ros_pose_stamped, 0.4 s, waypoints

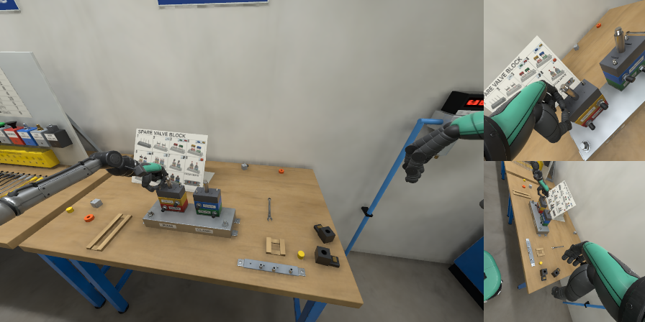R 269 -331 445, -1 0 -100, 87 50 -1, 62, tips 15 8 124, 21 85 125, 4 85 125, -13 85 122, -28 88 109. L 663 247 166, 6 -6 -100, -86 50 -8, 1, tips 17 -34 107, 19 -55 107, 7 -45 62, -10 -43 56, -22 -42 51. Base. Camera 115 -10 601, 85 -10 -52, -11 -99 1
right_pose: {position: {x: 0.2690, y: -0.3307, z: 0.4447}, orientation: {x: -0.500, y: -0.866, z: 0.001, w: 0.004}}
right_gripper: {position: 0.0617}
right_thumb: {thumb_x: 0.0148, thumb_y: 0.0083, thumb_z: 0.1245}
right_index: {index_x: 0.0214, index_y: 0.0850, index_z: 0.1254}
right_middle: {middle_x: 0.0040, middle_y: 0.0851, middle_z: 0.1252}
right_ring: {ring_x: -0.0125, ring_y: 0.0854, ring_z: 0.1217}
right_little: {little_x: -0.0279, little_y: 0.0877, little_z: 0.1094}
left_pose: {position: {x: 0.6625, y: 0.2472, z: 0.1664}, orientation: {x: -0.496, y: 0.867, z: -0.040, w: 0.013}}
left_gripper: {position: 0.0010}
left_thumb: {thumb_x: 0.0172, thumb_y: -0.0341, thumb_z: 0.1065}
left_index: {index_x: 0.0188, index_y: -0.0550, index_z: 0.1074}
left_middle: {middle_x: 0.0066, middle_y: -0.0453, middle_z: 0.0624}
left_ring: {ring_x: -0.0102, ring_y: -0.0434, ring_z: 0.0558}
left_little: {little_x: -0.0220, little_y: -0.0422, little_z: 0.0508}
base: {forward: 0.0000, left: 0.0000, turn_left: 0.000}

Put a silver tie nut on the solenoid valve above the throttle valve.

right_pose: {position: {x: 0.2689, y: -0.3309, z: 0.4447}, orientation: {x: -0.500, y: -0.866, z: 0.001, w: 0.004}}
right_gripper: {position: 0.0621}
right_thumb: {thumb_x: 0.0147, thumb_y: 0.0084, thumb_z: 0.1245}
right_index: {index_x: 0.0214, index_y: 0.0853, index_z: 0.1254}
right_middle: {middle_x: 0.0040, middle_y: 0.0853, middle_z: 0.1252}
right_ring: {ring_x: -0.0125, ring_y: 0.0856, ring_z: 0.1217}
left_pose: {position: {x: 0.6582, y: 0.2495, z: 0.1651}, orientation: {x: -0.578, y: 0.816, z: 0.001, w: -0.004}}
left_gripper: {position: 0.0000}
left_thumb: {thumb_x: 0.0171, thumb_y: -0.0334, thumb_z: 0.1064}
left_index: {index_x: 0.0187, index_y: -0.0545, index_z: 0.1076}
left_middle: {middle_x: 0.0067, middle_y: -0.0445, middle_z: 0.0629}
left_ring: {ring_x: -0.0103, ring_y: -0.0437, ring_z: 0.0556}
left_little: {little_x: -0.0215, little_y: -0.0417, little_z: 0.0512}
base: {forward: 0.0001, left: 0.0000, turn_left: 0.000}
